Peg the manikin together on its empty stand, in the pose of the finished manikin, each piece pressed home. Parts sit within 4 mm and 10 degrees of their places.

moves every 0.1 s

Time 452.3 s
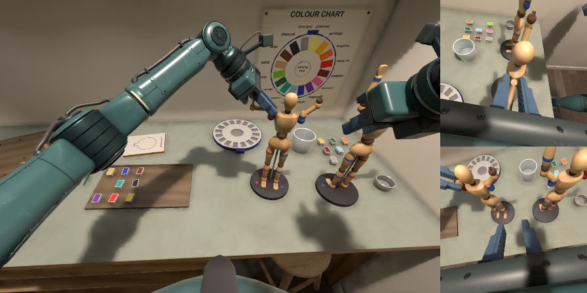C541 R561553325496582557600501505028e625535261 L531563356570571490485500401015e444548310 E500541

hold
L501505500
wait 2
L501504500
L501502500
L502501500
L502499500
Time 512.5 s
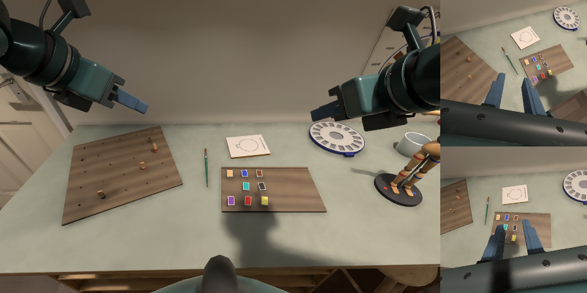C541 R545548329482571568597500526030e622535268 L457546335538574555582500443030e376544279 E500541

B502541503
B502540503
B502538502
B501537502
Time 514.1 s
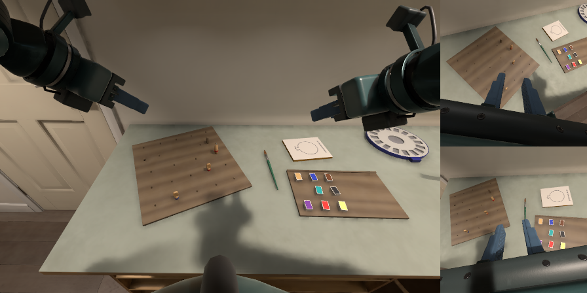C541 R545548329482571568597500526030e623535268 L457546335538574555582500443030e377544279 E500541

B501519501
B501517501
B501515501
B501514501
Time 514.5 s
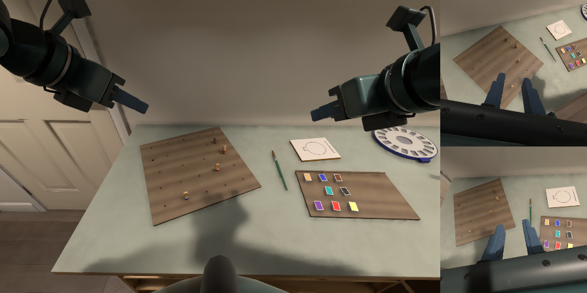C541 R545548329482571568597500526030e622535268 L457546335538574555582500443030e377544279 E500541

B500512501
B500510501
B500507501
B500505500
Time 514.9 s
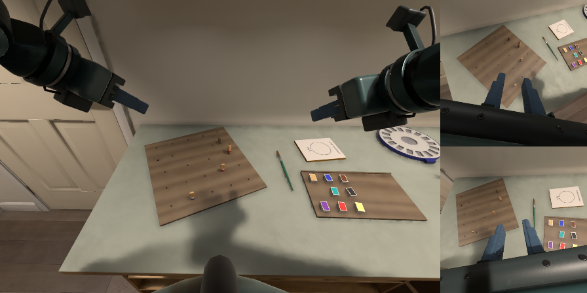C541 R545548329482571568597500526030e622535268 L457546335538574555582500443030e376544279 E500541

hold
B500501500
hold
hold
L504507505
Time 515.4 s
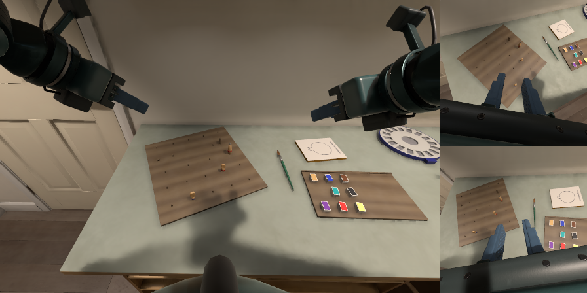C541 R545548329482571568597500526030e622535268 L457546335538574555582500443030e376544279 E500541

L510513510
L513517513
L513517514
L513517515501500499500
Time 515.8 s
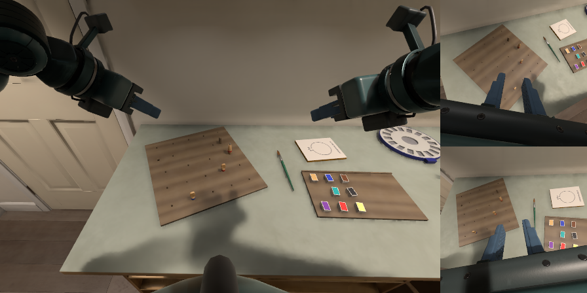C541 R545548329482571568597500526030e622535268 L462552340538574555582500442030e379547283 E500541

L514518516
L515520516
L515521516
L515523517
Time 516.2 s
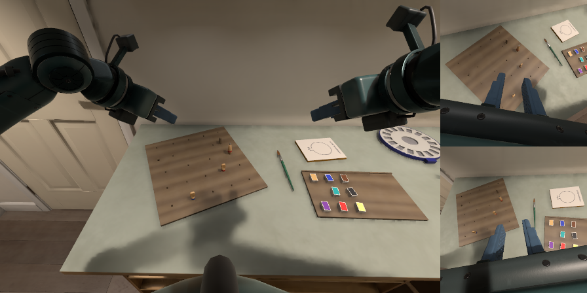C541 R545548329482571568597500526030e622535268 L468560346539574555582500443030e384551287 E500541

L515524518501500500500
L517526519
L518526521501500499500
L519527521
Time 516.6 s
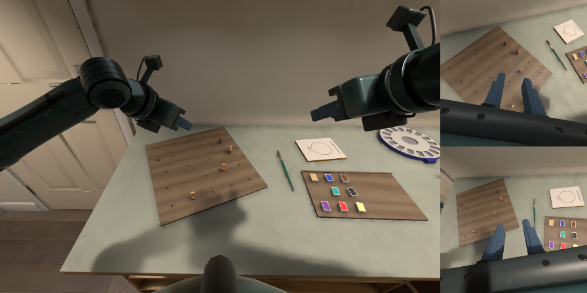C541 R545548329482571568597500526030e622535268 L475571355539573556582500442030e390557291 E500541

L520528521
L520530521501500500500
L519532521
L518531523501500499500
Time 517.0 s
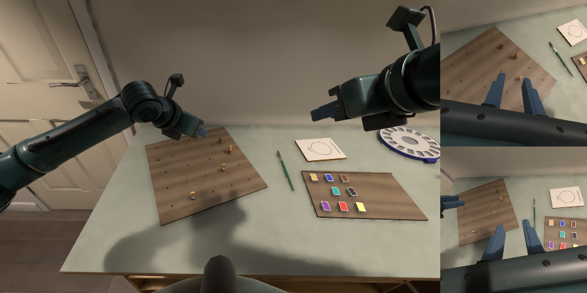C541 R545548329482571568597500526030e622535268 L484584363539573556582500442030e399563295 E500541

L519529524
L520529524e523509509
L521529522501500500500e524508508
L520527522e525508507
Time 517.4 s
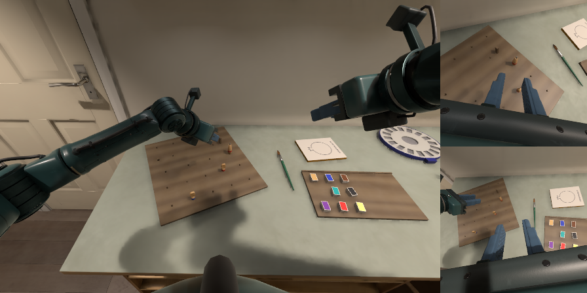C541 R545548329482571568597500526030e622535268 L492596373540572557582500442030e409568299 E500541

L519526521501500499500
L518525520
L518525519
L515524517501500500500
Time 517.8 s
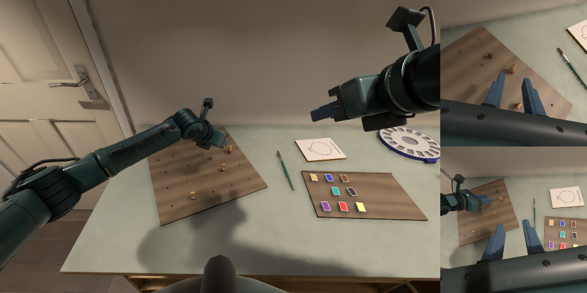C541 R545548329482571568597500526030e622535268 L500607382541571557582500442030e420571301 E500541

L512524515
L509524514
L508523514
L507522513
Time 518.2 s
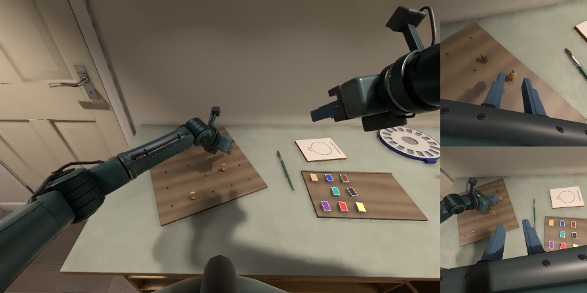C541 R545548329482571568597500526030e622535268 L505618388541571557581500442030e430574302 E500541

L507521512
L507521512
L507519511
L504512507
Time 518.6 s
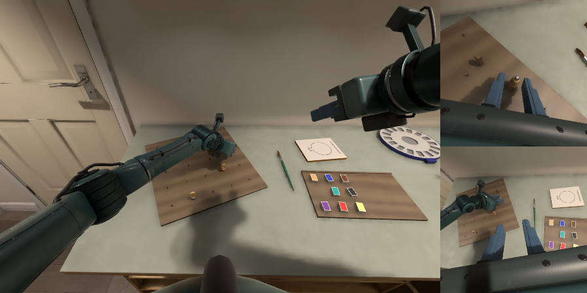C541 R545548329482571568597500526030e622535268 L507626392541571557581500442030e440574302 E500541

hold
hold
L500499500
hold
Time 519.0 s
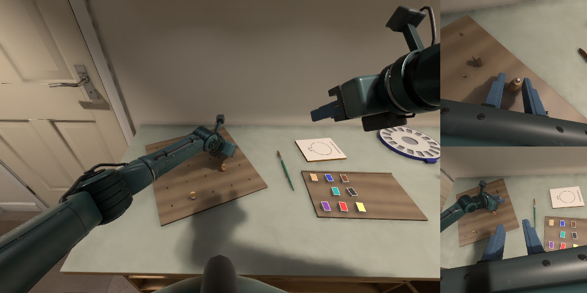C541 R545548329482571568597500526030e622535268 L508628393541571558582500442030e442574302 E500541

L501501500
L500502499
L500503498
L500503499
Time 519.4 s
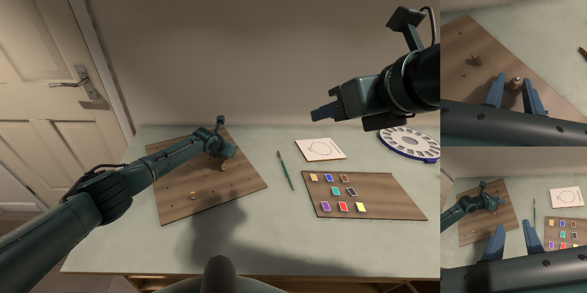C541 R545548329482571568597500526030e622535268 L508628393541571558582500442030e442574302 E500541

hold
hold
hold
L500500500500500500471
hold
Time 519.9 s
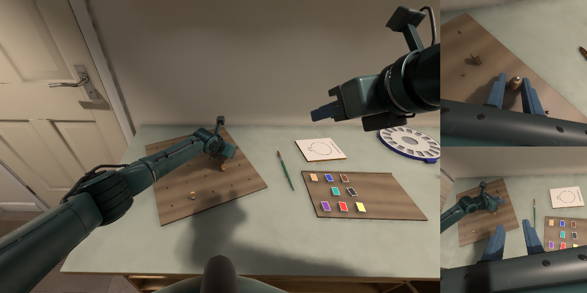C541 R545548329482571568597500526030e622535268 L508629393541571558582500442022e442575302 E500541

hold
hold
hold
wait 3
R495506502 L500491500
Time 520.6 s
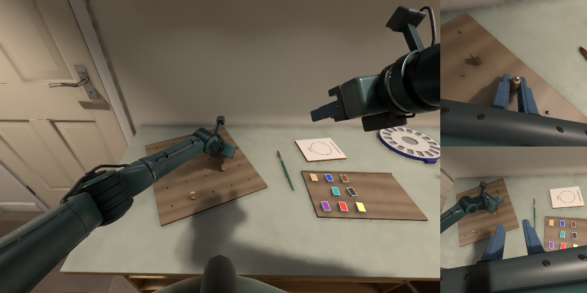C541 R545548329482571568597500526030e622535268 L508629393541571558582500442015e442575302 E500541

R490512503500499500500 L500483499
R487515504 L500478500
R487515504500499500500 L500478500
R488515503500499500500 L500477501e492489505
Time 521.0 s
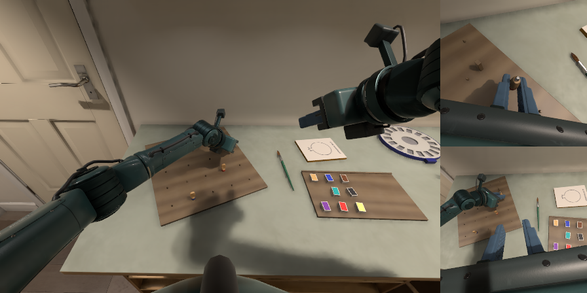C541 R540553331481571568596500527030e619537273 L508621393541571558582500442015e439573303 E500541

R488516503500498500500 L500477501
R488516503 L499476499
R487517504500499500500 L496476496
R486518504500499500500 L492476493
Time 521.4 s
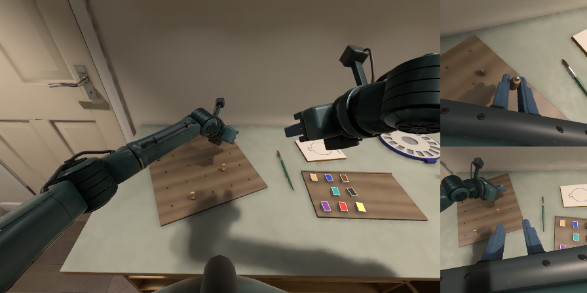C541 R535560332480571567596500529030e617540277 L508611392540571558582501442015e434569305 E500541

R485519504500498500500 L490477489
R483520504500498500500 L487478486500499500500
R482521504500498500500 L486479484
R481522504 L484480483500499499500
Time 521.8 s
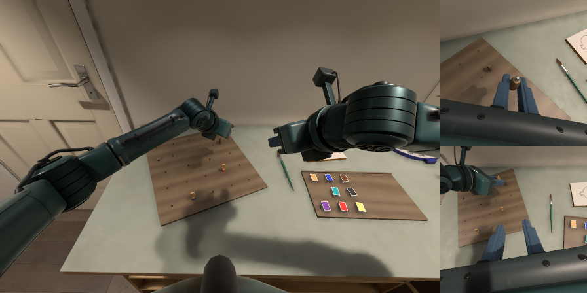C541 R528569334478571566595500531030e612545282 L502601387540571558582501443015e424567304 E500541

R481522505500498500500 L483480482
R481523506500498500500 L482479480499499500500e473493495
R481523507500498500500 L481478480e473491495
R481524507500498500500e486511511 L480477479500499500500
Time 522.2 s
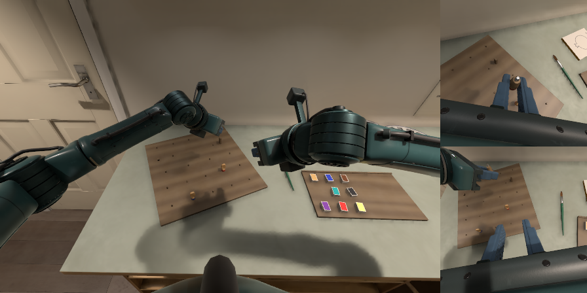C541 R521577336477571566594500534030e606551287 L496593380539571559583500444015e413565302 E500541

R481525507500498500500e486511510 L480477479500498500500
R480525507500498500500e484513510 L481477479
R478526505500498500500e482516510 L482477479499499500500
R476525504500498501500e481515510 L481477480
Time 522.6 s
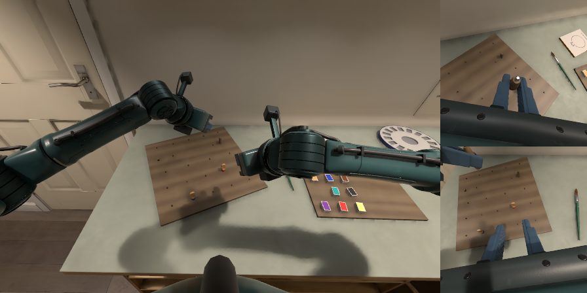C541 R513588339475572565593500536030e599556292 L487583371538571560584500446015e403562298 E500541

R476524502 L479477480500499500500
R475522499500499500500 L479477480
R473520496 L480477480500499500500
R473519494 L481477481499498500500
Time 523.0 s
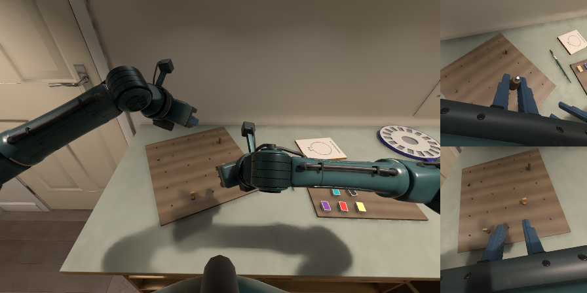C541 R501598339473572565592500538030e590563296 L478572361537570561585500447015e394558294 E500541

R474518494 L483476481
R474518495 L484476482500499500500
R474518496 L483477483500499500500
R475516496e476510505 L482478484
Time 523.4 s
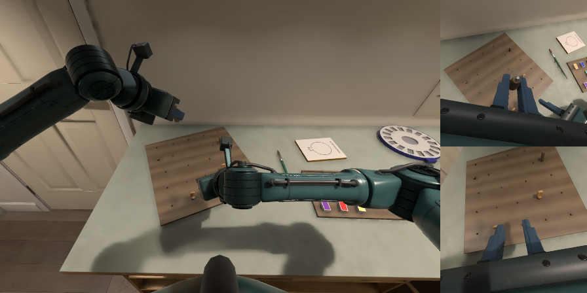C541 R489606337473572565593500538030e579569299 L470562354536571561586500449015e387553290 E500541

R477515496e478508504 L482479484500499500500
R478514496e479508502 L484481483
R480514497e480509501 L485483483500499500500
R483515499e483509500 L486485484
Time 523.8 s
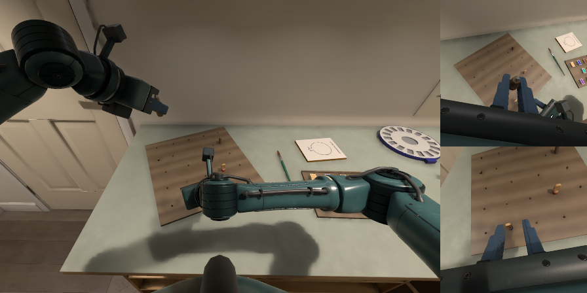C541 R480612336473572565593500538030e570573300 L463554347535570562587500450015e381549285 E500541

R487518502e487509498 L486485485499499500500
R491518505e491507497 L487485486
R494519506e494507497 L488485487500499500500
R496517507e495506498 L488486487
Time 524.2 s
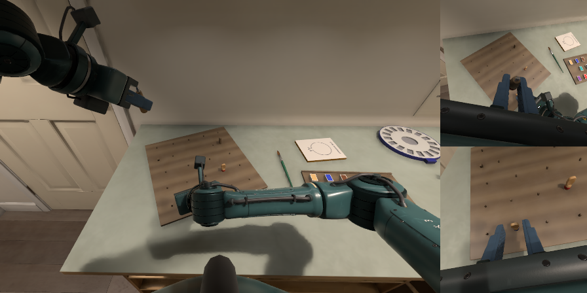C541 R476620338473572565593500538030e565576299 L458548341535571562587500451015e377546281 E500541

R497516508e496505498 L488486487
R497516508 L489486488
R498515507 L490488489500499500500
R500510504 L494493494
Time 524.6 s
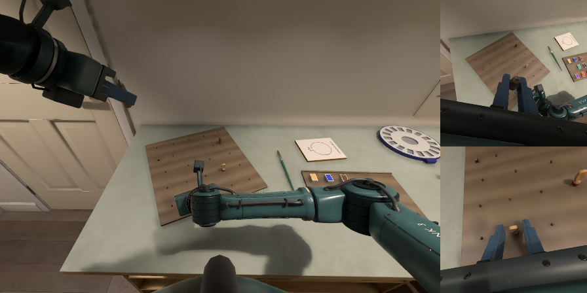C541 R475627341473572565593500538030e563578298 L453542335534571562588500452015e374543277 E500541

L497497498
L500500500
hold
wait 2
R499500500
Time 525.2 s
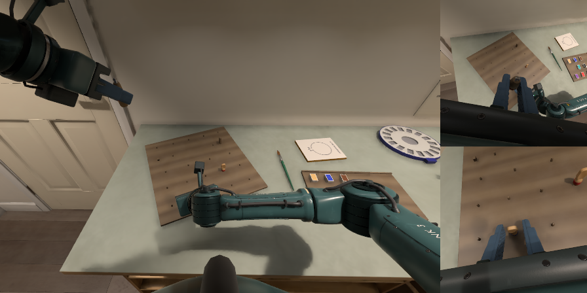C541 R475628341473572565592500538030e564579298 L452541335534571562588500453015e374543276 E500541

R498501500
R498502500
hold
R499501500
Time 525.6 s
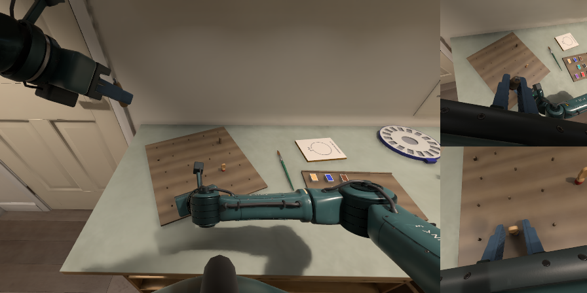C541 R474628341473572565593500538030e563579298 L452541335534571562588500452015e374543276 E500541

hold
hold
R500500500500500500470
hold
hold
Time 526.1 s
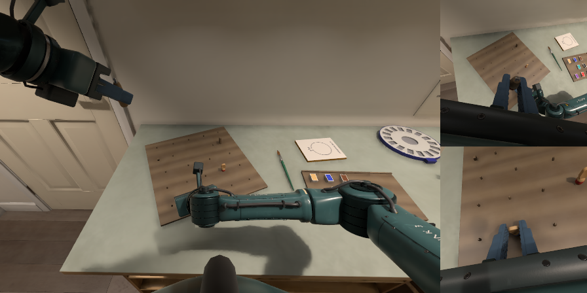C541 R474629341473572565593500538020e563579298 L452541335534571562588500452015e374543276 E500541

hold
hold
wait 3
R501490500
R501480499
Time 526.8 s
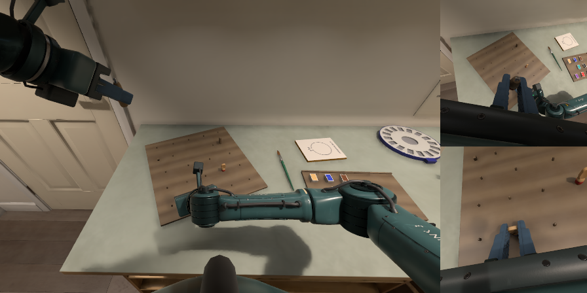C541 R474627341473572565592500538016e563579298 L452541335534571562588500452015e374543276 E500541

R501475499
R501475500e502487507
R502474500e503486507
R504474500e504487506
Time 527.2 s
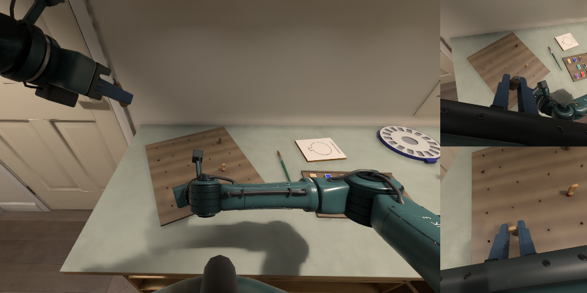C541 R475617341473572565592500538016e564574301 L452542335534571562588500452015e374543276 E500541

R510475500500501500500e509489504
R516475500500502500500e514488503
R522476499500503500500
R526476498500503500500
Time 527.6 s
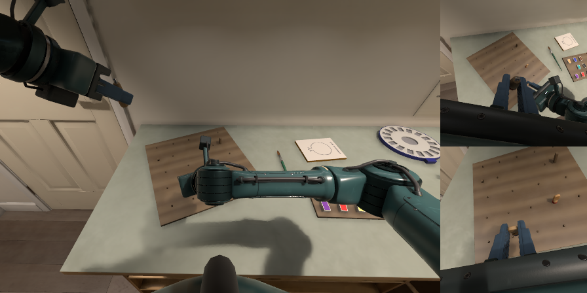C541 R481606341475571565593500536016e570569302 L452542335534571562588500452015e374543276 E500541

R528476497500503500500
R528475497500503500500
R529474496500503500500
R531472496500504500500e525483497
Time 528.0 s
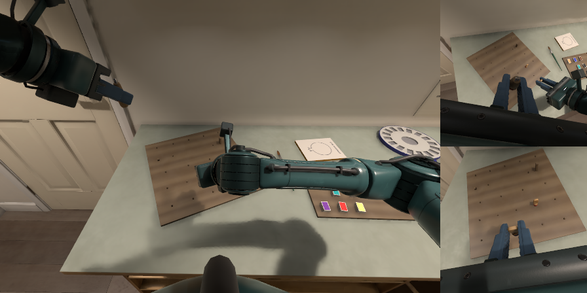C541 R493596339477571566595501532016e580565300 L452542335534571562588500452015e373543276 E500541

R532471496500504500500
R532471496500504499500
R532471497500504499500
R533470497500504500500
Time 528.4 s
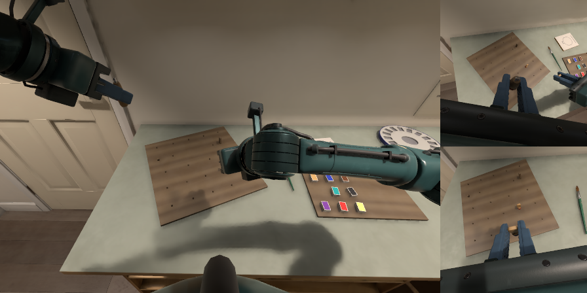C541 R506583337481571568596500527016e591557298 L452541335534571562588500452015e374543276 E500541

R534472496500504500500
R535474495500504500500e528482485
R535475495500504500500
R534474496500503500500
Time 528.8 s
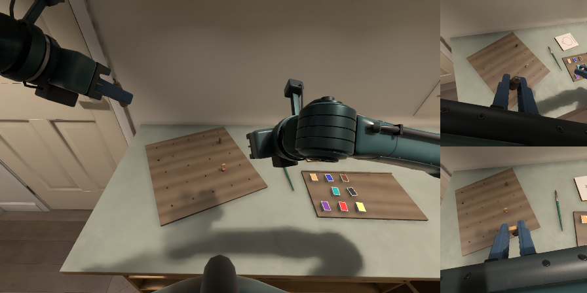C541 R519573335484571568598501522016e602550291 L452541335534571562588500452015e374543276 E500541

R531475497500503500500
R528475498500504500500
R528475498
R528475498500503500500
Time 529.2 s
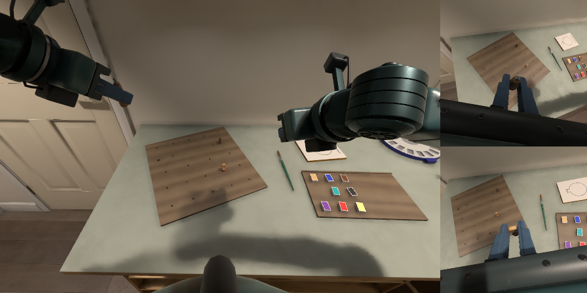C541 R534561334488571569599501517016e611545284 L452542335534571562588500452015e374543276 E500541

R527477498500503500500
R524480498500503499500
R522482498500503500500
R522483498500503500500
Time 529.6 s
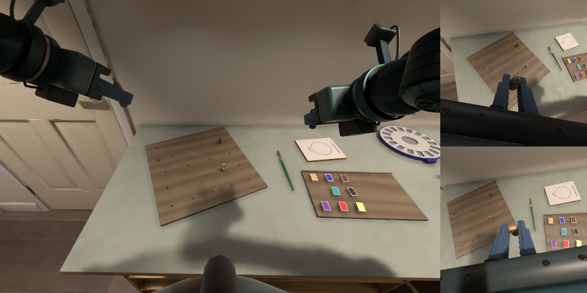C541 R544552332491571570599501513016e617541276 L452542335534571562588500452015e374543276 E500541

R521484498
R520484499500502500500
R519483499500502500500
R517485498500502500500
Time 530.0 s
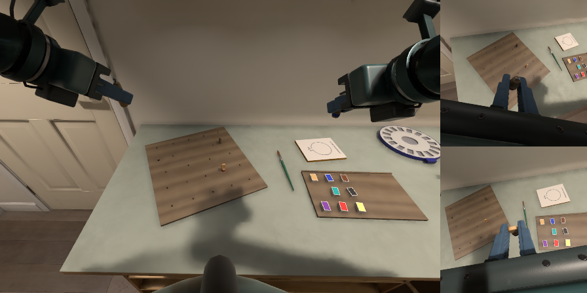C541 R553545332492571570599501510016e621538270 L452542335534571562588500452015e374543276 E500541

R511491498
R504497499500501500500
hold
hold
